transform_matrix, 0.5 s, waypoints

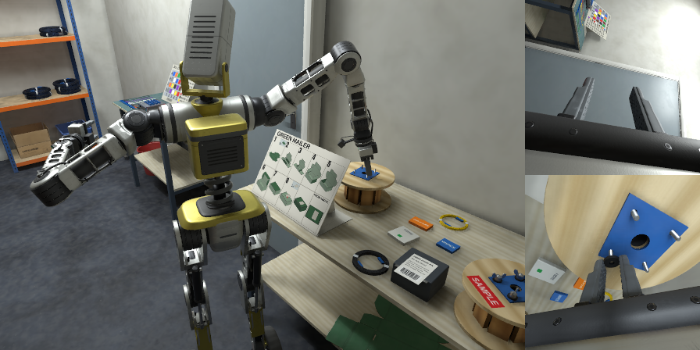R -20 -608 954, -11 -23 -97, 89 -45 0, 20. L 418 395 1128, 91 -41 0, 0 0 100, 50. Base. Camera -1119 223 1620, 84 -29 -46, -34 -94 -2
right matrix: 0.438 0.892 -0.111 -0.020 0.863 -0.452 -0.226 -0.608 -0.252 0.003 -0.968 0.954; gripper: 0.020
left matrix: 0.406 0.001 0.914 0.418 0.914 0.000 -0.406 0.395 -0.001 1.000 -0.001 1.128; gripper: 0.050
base: 0.000 0.000 0.000

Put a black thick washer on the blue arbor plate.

right matrix: 0.432 0.892 -0.133 -0.020 0.852 -0.452 -0.263 -0.607 -0.294 0.000 -0.956 0.955; gripper: 0.000
left matrix: 0.406 0.002 0.914 0.418 0.914 -0.001 -0.406 0.394 0.000 1.000 -0.002 1.128
